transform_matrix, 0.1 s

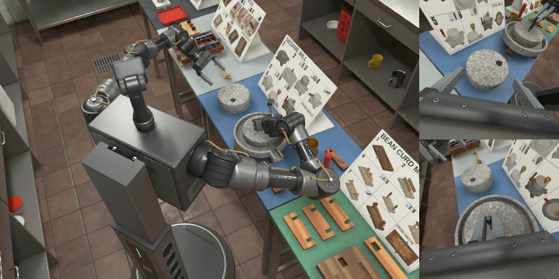R 518 -185 153, 54 54 -64, 71 -70 0, 13. L 685 138 148, 1 -79 -61, -100 -1 0, 110. Base. Camera -490 -655 1370, 51 38 -77, 52 -85 -8
right matrix: 0.450 0.711 0.540 0.518 0.458 -0.703 0.544 -0.185 0.767 0.003 -0.642 0.153; gripper: 0.013
left matrix: 0.005 -1.000 0.006 0.685 -0.615 -0.008 -0.789 0.138 0.789 0.000 -0.615 0.148; gripper: 0.110
base: 0.000 0.000 0.000

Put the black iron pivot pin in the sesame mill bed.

right matrix: 0.449 0.713 0.539 0.517 0.458 -0.702 0.546 -0.184 0.767 0.002 -0.641 0.150; gripper: 0.000
